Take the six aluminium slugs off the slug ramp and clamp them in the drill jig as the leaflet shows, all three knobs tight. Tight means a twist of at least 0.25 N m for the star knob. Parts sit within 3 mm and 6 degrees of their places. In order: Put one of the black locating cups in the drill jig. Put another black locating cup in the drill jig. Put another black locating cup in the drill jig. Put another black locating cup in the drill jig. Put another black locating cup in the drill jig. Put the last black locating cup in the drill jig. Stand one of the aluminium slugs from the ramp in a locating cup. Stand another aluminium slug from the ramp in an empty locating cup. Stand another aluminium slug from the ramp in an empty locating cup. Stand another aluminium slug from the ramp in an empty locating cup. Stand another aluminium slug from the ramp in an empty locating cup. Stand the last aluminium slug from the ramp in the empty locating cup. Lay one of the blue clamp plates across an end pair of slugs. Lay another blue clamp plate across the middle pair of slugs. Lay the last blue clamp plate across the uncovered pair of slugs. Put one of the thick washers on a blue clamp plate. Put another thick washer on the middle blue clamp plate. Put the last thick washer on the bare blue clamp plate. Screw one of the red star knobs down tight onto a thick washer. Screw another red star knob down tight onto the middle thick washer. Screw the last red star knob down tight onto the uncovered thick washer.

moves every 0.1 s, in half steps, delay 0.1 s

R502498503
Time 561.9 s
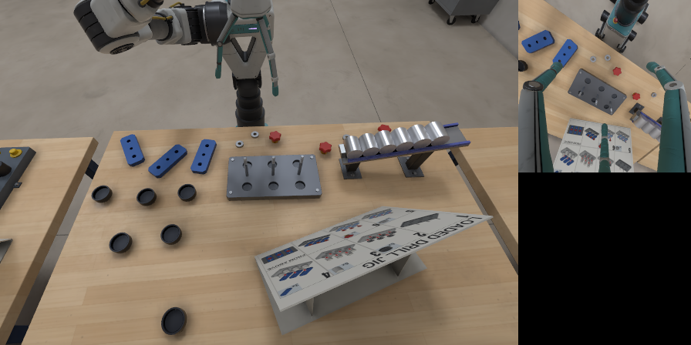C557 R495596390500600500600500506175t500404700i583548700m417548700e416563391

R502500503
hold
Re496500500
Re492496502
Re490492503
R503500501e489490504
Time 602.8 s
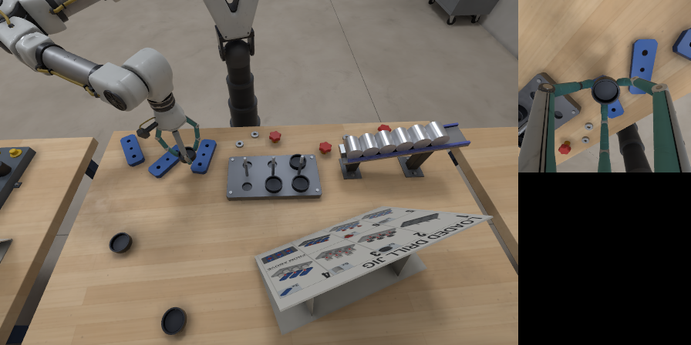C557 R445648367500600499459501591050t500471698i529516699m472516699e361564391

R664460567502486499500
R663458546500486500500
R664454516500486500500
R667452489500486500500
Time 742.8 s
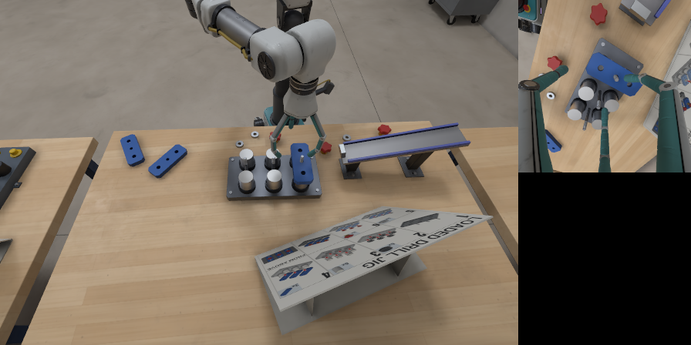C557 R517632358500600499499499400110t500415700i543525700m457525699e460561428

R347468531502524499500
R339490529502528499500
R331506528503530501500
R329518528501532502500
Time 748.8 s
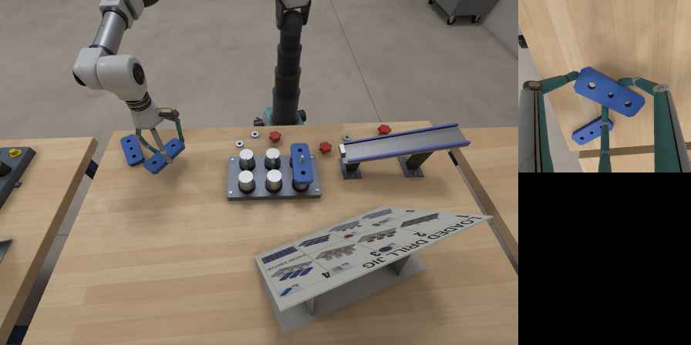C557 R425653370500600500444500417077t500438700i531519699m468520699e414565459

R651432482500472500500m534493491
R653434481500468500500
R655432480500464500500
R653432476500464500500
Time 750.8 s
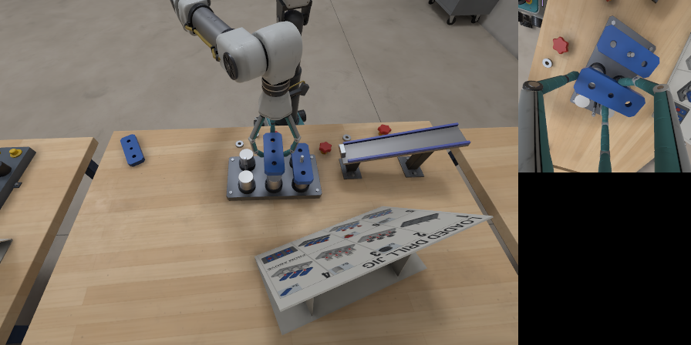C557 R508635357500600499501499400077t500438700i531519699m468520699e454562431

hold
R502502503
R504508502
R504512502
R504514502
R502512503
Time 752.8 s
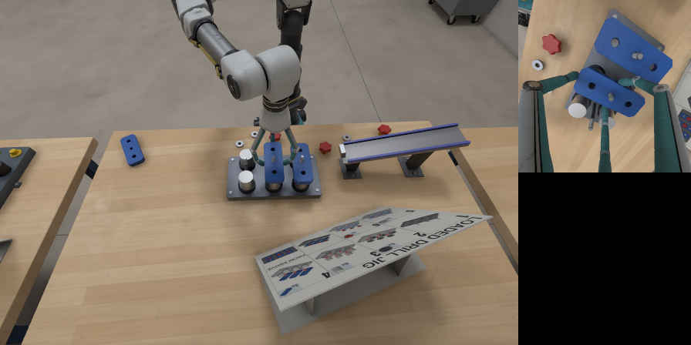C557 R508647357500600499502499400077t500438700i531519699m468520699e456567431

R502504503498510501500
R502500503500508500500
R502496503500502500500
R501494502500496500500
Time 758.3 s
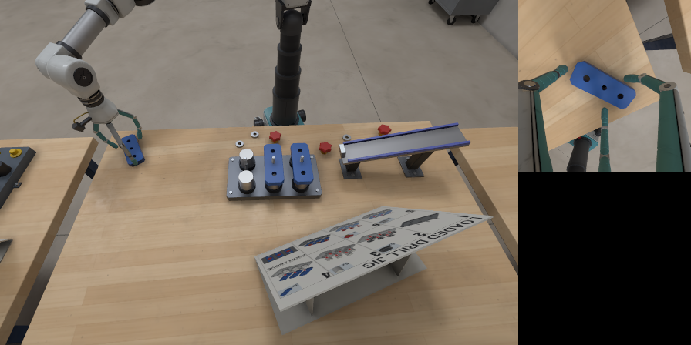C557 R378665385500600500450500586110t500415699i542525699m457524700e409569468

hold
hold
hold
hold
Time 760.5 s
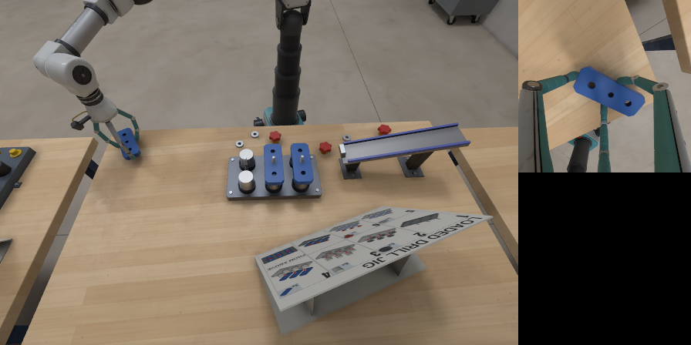C557 R379659385500600500450500586075t500438700i531516699m469516699e407565470

hold
Rt500510500m532493491
Ri468491491m533492491
Ri468492491m533493491
Rt500508500 B500501500
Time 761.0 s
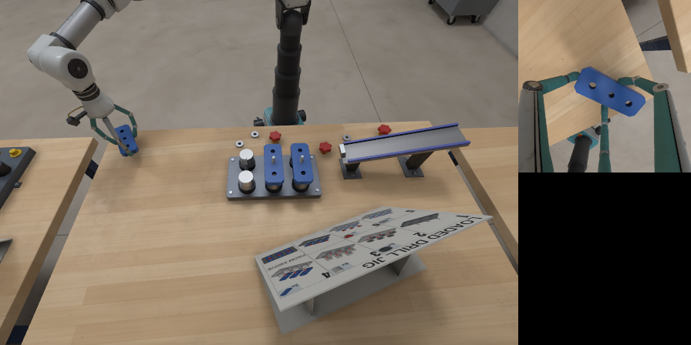C557 R379657385500600500450500586076t500440700i531518699m469518699e407565470

R505494504i467493491 B502509500
Rt500507500 B506522500
Rm533493491 B509534501
R517484506501500502500t500506500 B509536501
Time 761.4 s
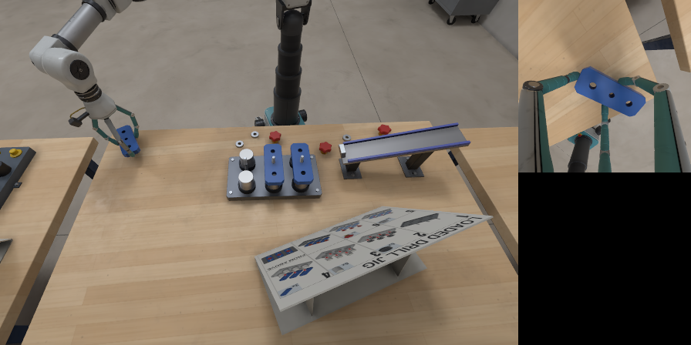C557 R383659385501600500450500587076t500440700i532518699m469518699e414564471

Ri466494491m533494491 B506526501
Rt500505501
hold
hold
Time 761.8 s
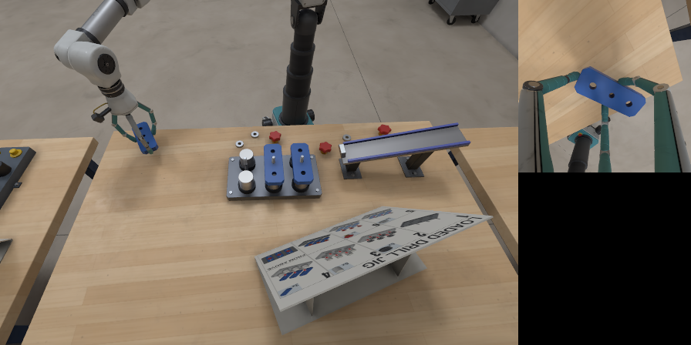C557 R397655386499600500449500586076t500440700i531519699m469519699e422565469

R487508498
hold
hold
hold
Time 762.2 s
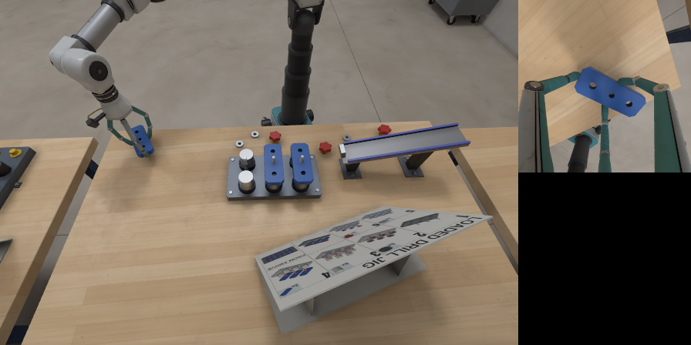C557 R392658385501600501450500586076t500440701i531519699m469519699e421565469

hold
R505492504
hold
hold
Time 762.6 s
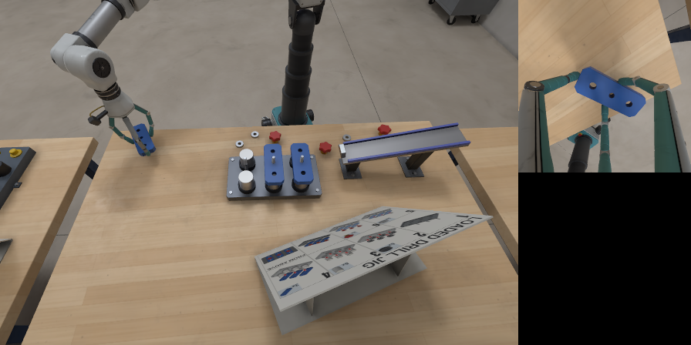C557 R394657385500600500450500586076t500440701i531519699m469519699e421565469

hold
hold
R535484489500504500500
R568472474500508500500
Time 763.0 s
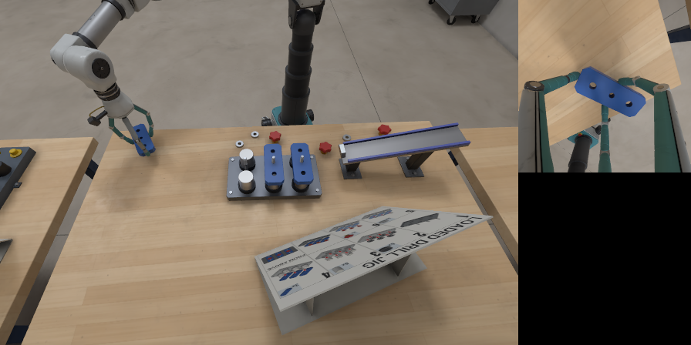C557 R394657385500600500450500586076t500440701i531519699m469519699e421565469

R611456456500512500500
R637446449501516502500
R651442445501520502500
R656442442501524502500
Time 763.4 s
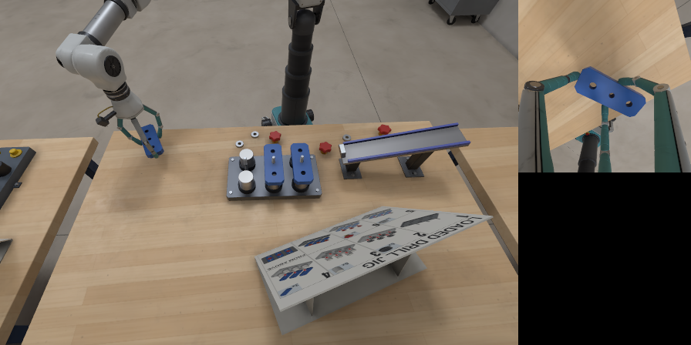C557 R409652378500600500455500589076t500440701i531519699m469519699e424563466

R655442440500528500500
R654440439502528499500
R650438441502530499500
R651438445502530499500
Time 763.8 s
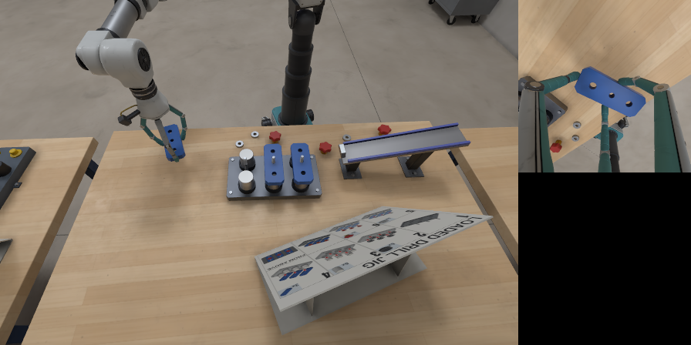C557 R433644369500600501469499595076t500440701i531519699m469519699e431562457

R653442448501530502500
R656446451501528502500
R661448446501528502500
R661448443500526500500
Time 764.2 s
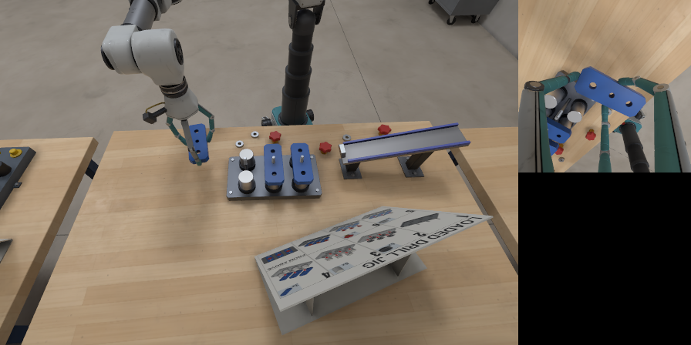C557 R457635361500600502484498599076t500440701i531519699m469519699e442561446

R649454446500522500500
R632464453500518500500
R603482466500512500500
R575502477500508500500
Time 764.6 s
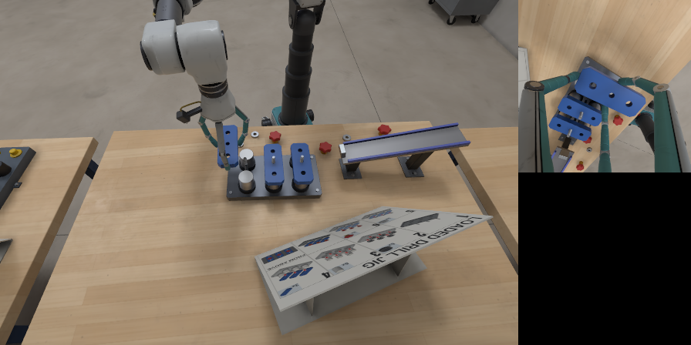C557 R480630352500600502496498600076t500440701i531519699m469519699e457559436

R543520487
R521530497498502501500
R507524500
hold
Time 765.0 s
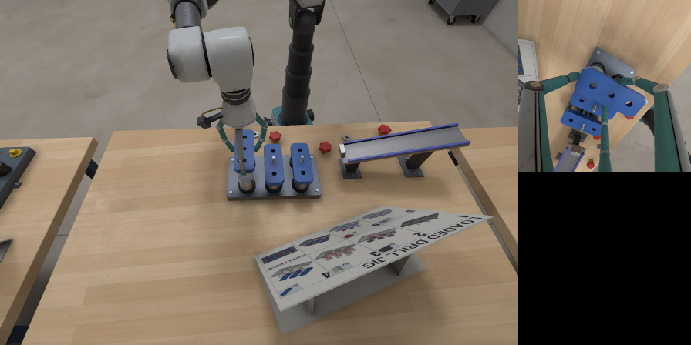C557 R487633349500600502499498600076t500440701i531519699m469519699e461561434

hold
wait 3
R503494505
R504494507
hold
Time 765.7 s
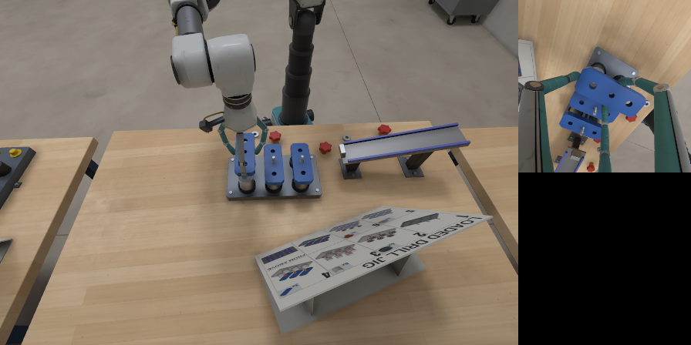C557 R487634349499600501499498600076t500440701i531519699m469519699e461561434

Rt500504499
hold
Rm533494492
hold
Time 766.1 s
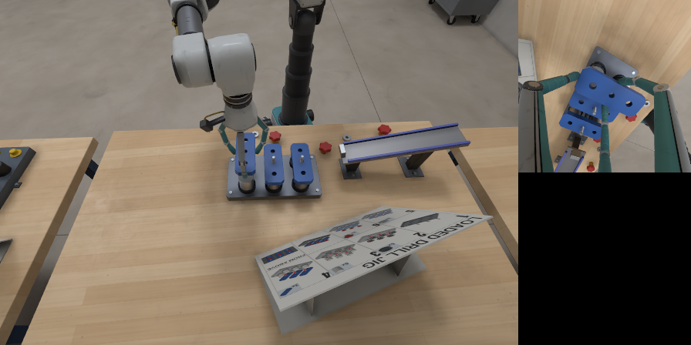C557 R487634350499600501499498600076t500440700i531519699m469519699e460561434

hold
R499504503502502499500
R497512502
R495518503
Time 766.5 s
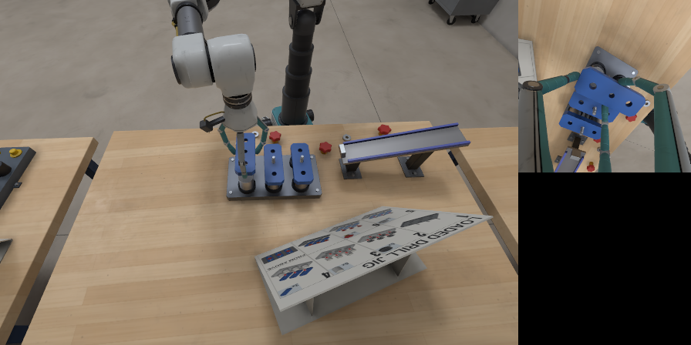C557 R487635350500600502500498600076t500440700i531519699m468519700e461561434

R498518504
R498516504
R499512505
hold
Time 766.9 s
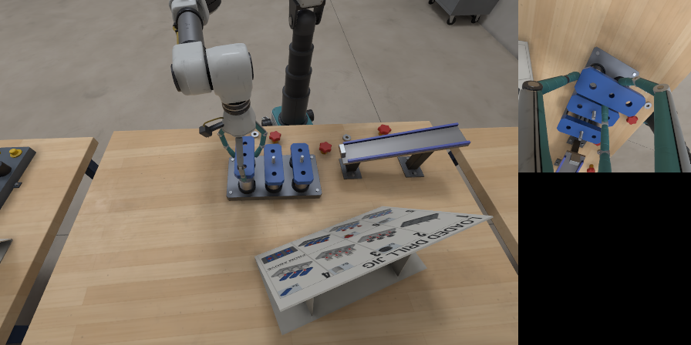C557 R486639349500600502500498600076t500440700i531519699m468519700e461563434

hold
R502496503
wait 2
R502510503
R502524503
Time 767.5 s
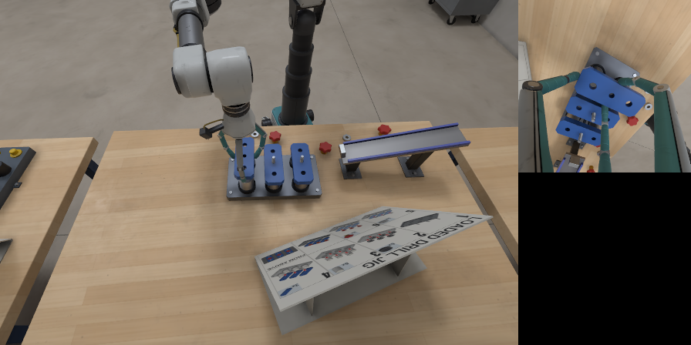C557 R486640349500600502500498600076t500440700i531519699m468519700e461563434

R502536503
R502536503500498500500
R502530503500494500500
R500520504
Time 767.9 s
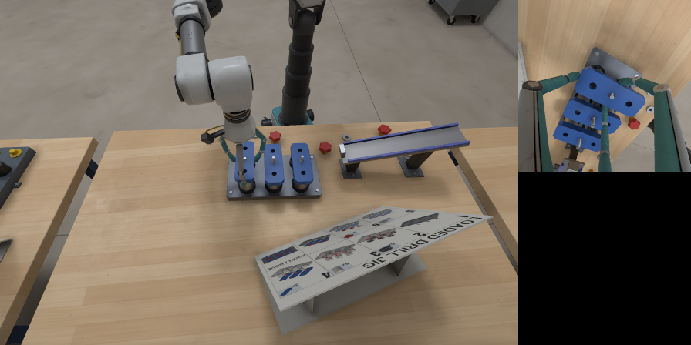C557 R486645349500600502499498600076t500440700i531519699m468519700e462566434

R500510504500502500500
R500504504500510500500m534494491
R499502505500508500500
R501498506500502500500
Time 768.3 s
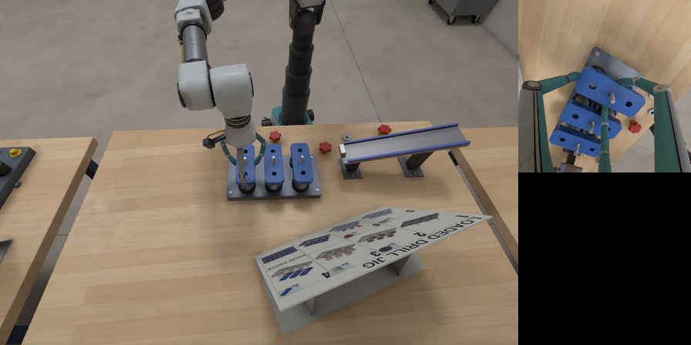C557 R486648349500600503500497600076t500440700i531519699m468519700e462567434

R501496506500496500500
hold
hold
hold
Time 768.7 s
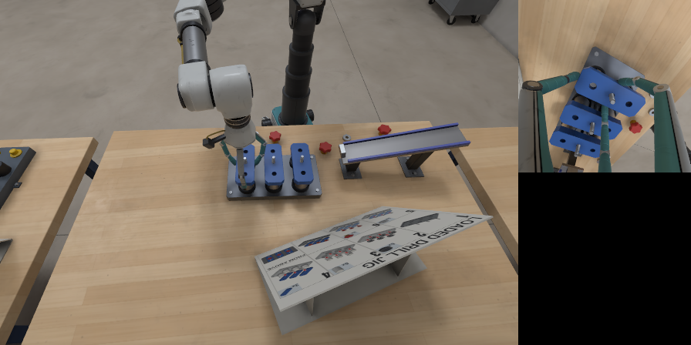C557 R486648349500600502500498600076t500440699i531519699m468519700e462567434

hold
Rt500489500i511507501m489506501
Rt500485499i513507501m487507501
Rt500485498i513508501m487508501
R502498503t500492499i509504499m492504499
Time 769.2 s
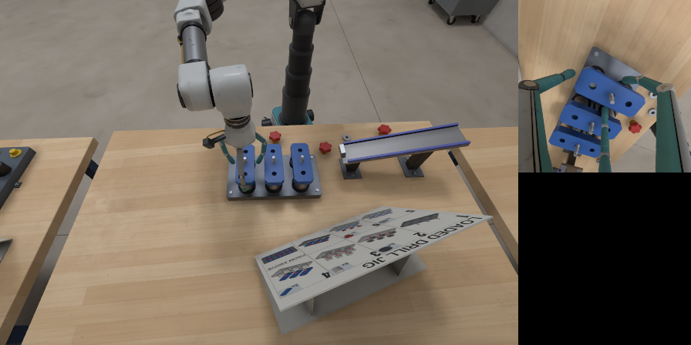C557 R486648350500600503499497600104t500425698i543526700m457526701e462567434

Rt500496501i501500499m499500499
Ri498498499m502498499
R500498504t500497501i497497500m503498500
Rt500495500
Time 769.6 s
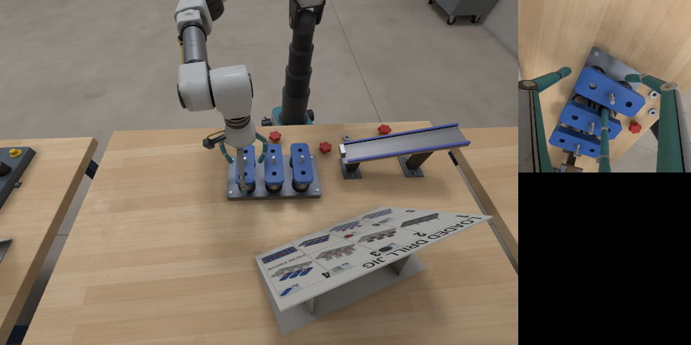C557 R486648349500600503499497600107t500420699i543526699m457525700e462567434

Rt500495500
hold
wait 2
R501478513t500506500i499499500m501499500
R499460526t500512500
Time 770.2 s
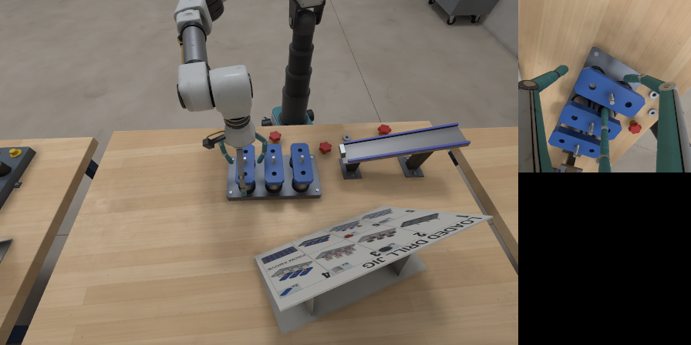C557 R486648350500600503499497600109t500415699i542524700m458525700e462567434

R494444550t500512500m501499500e443476529
R489440573t500512500e421474543
R483440607500504500500t500512500
R479448635500510500500t500512500
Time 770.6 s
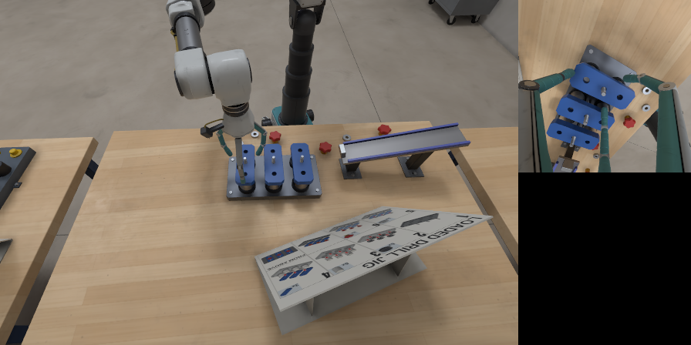C557 R485641357500600502499498600096t500433699i542524700m458524700e450563440

R476472655500522500500t500512500
R474502658498536501500t500512500
R477546640498546501500t500502500i496498500m504498500
R483580614500548500500t500507499i487493498m513493498
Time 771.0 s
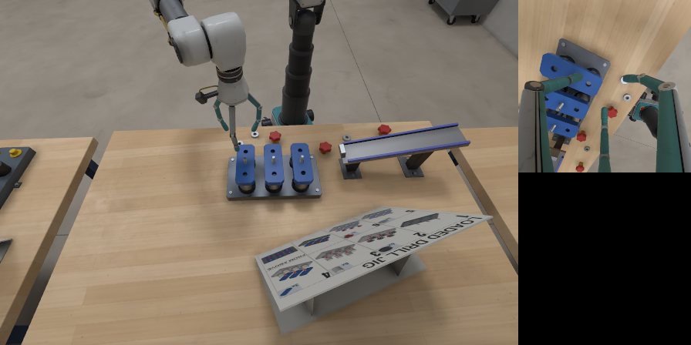C557 R480637379499600500512500599085t500449699i541524700m459524700e431562456

R491602579500538500500t500504500i501501500m500501500
R498608548501526497500m495503500
R501598525499514498500i507504501
R499582510
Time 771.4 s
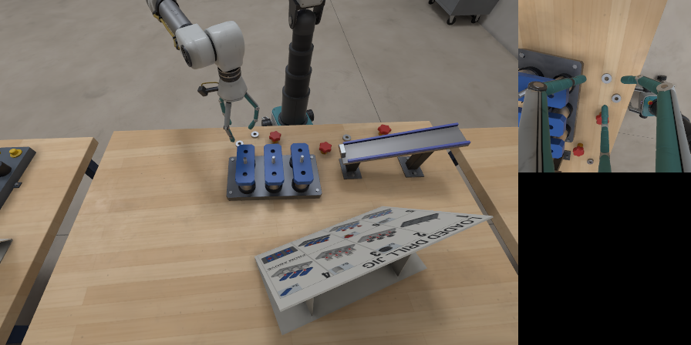C557 R478653391500600500531500595081t500452699i540523699m460523699e427566462

R499554505500504500500
R499528503
hold
hold
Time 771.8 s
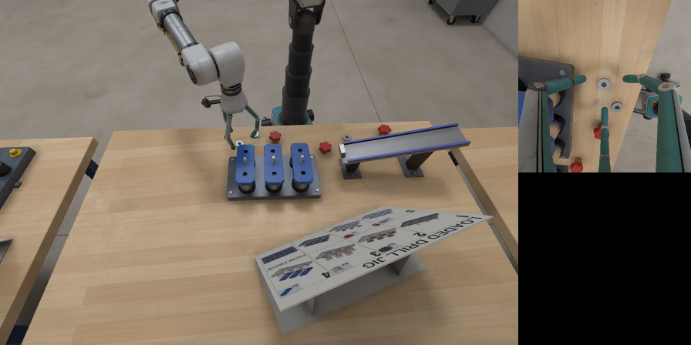C557 R478662391500600500534500594082t500452699i541524700m459524699e427568462

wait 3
R503496501
hold
hold
R503498501
hold
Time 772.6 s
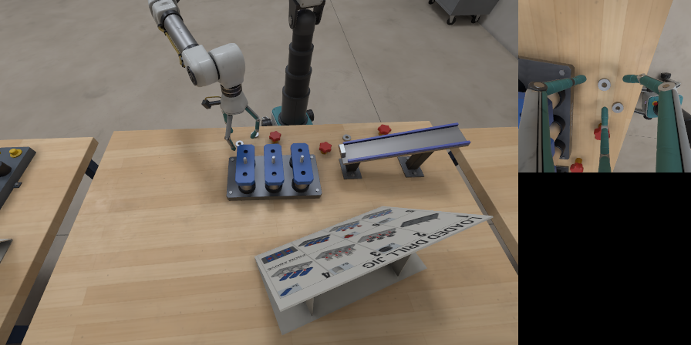C557 R478662391500600500534500594082t500452699i541524700m459524699e427568462

hold
R499514503t500506500i495497500m505497500
R498530501t500511500i490494500m510494500
R498538501t500512500i490494500m510494500
R500534500t500512500i489494500m510494500
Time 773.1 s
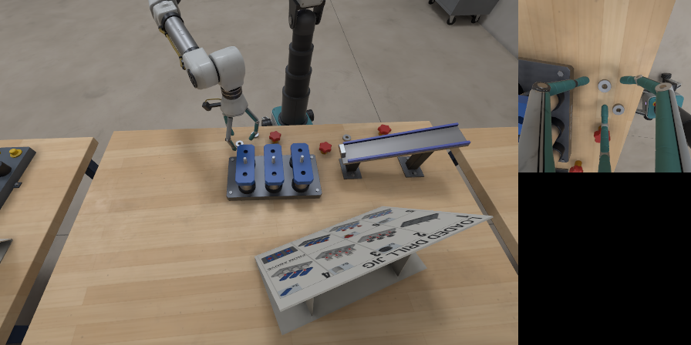C557 R478665391500600500534500594061t500463699i532519700m468519699e428569461

R503522501t500512500i489494500m510494500
R502510503500502500500t500512500i489494500m510494500
Rt500512500i489494500m510494500
R502500503500500500500t500512500i489494500m510494500
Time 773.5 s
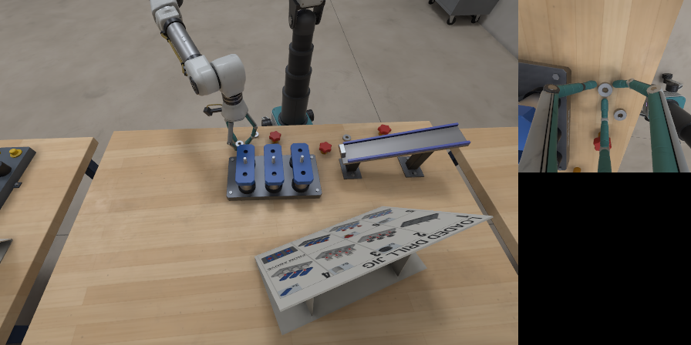C557 R478668391500600500534500594030t500479700i519511700m481511699e429570461

Rt500502499i497498499m502499499
R503500501498500501500t500505497i491495496m507496496
R501502502t500510495i485491493m514492494
R502496503500500500500t500513496i483490494m516491495
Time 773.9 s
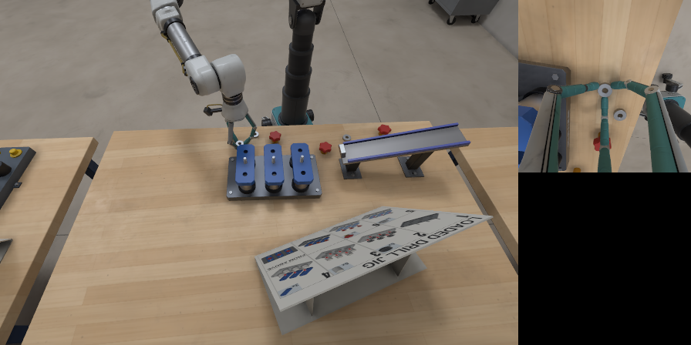C557 R478669391499600500534500594025t500482698i517510699m483510698e429570460

R500484504500498500500t500512497m516491495
R500466504i485491495e495486503
R499442503i484490494e489476509
R498426504
